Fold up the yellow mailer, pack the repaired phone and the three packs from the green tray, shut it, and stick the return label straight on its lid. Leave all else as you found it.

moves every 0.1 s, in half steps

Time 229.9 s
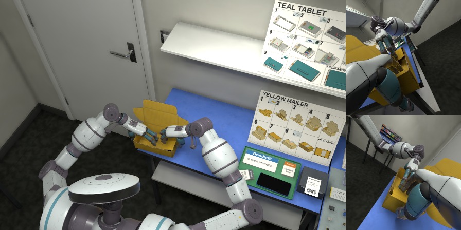C553 R480911512482598508409480537054t522521653i530595654m506596655e565907412 L442924525524597494407525527100t521502653i530382655m506381655e325924478

R502504501 Lm499503500
hold
Rm499499500
Rm499498500
R499506502498500496500t500503500i500497500m500501500
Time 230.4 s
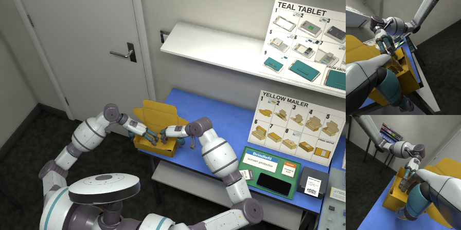C553 R480911512482598508409481537055t521521653i530595654m505596654e565907412 L442924525524597494407525527100t521502653i530382655m505381654e325924478

R499514502497500492500t500507500i500494500 Lm500504501
R500520503495500488500t500510500i500491500
R503520503493500486500t500501500i500499500m500499500
R503518503493500486500t500501500i500501500m500498500
R504516501495500488500t500503500i500499500m500495500 Lm500504502
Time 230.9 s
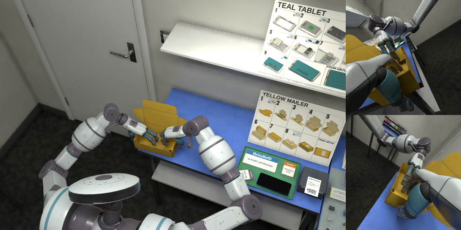C553 R481915512492600503408492538047t521526653i530591654m506596654e564905415 L442924525524597494407525527100t521502653i530382655m505381654e325924478

R504512501497502492500
hold
R504504501t500503499i500496499m500497500
Rt500503499m500497500
Ri500496500m500497500
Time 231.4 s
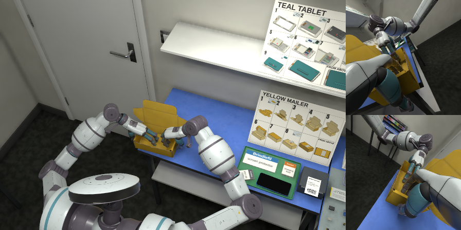C553 R481916512495600502408494539037t522532652i530588654m506591654e565904416 L442924525524597494407525527100t521502653i530382655m506382655e325924478

Lm500504501
R502504501498500499500
R504508501498500496500t500502500i500496499m500498500
R507510501
R510510501
